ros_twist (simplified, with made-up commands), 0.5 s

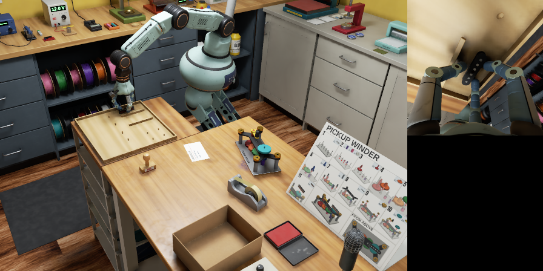R -206 -654 824, -1 0 -100, -89 46 1, 37, tips 0 -26 146, 23 13 147, -23 14 147. Base. Camera 962 -1961 1824, -40 72 -56, 87 49 1

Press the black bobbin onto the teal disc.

twist: {linear: {x: 0.000, y: 0.000, z: -0.001}, angular: {x: 0.00, y: 0.00, z: 0.00}}
gripper: {position: 0.023}
thumb: {thumb_x: 0.000, thumb_y: 0.019, thumb_z: 0.000}
index: {index_x: -0.010, index_y: -0.006, index_z: 0.000}
middle: {middle_x: 0.010, middle_y: -0.006, middle_z: 0.000}
cmd_vel: {linear: {x: 0.000, y: 0.000}, angular: {z: 0.000}}
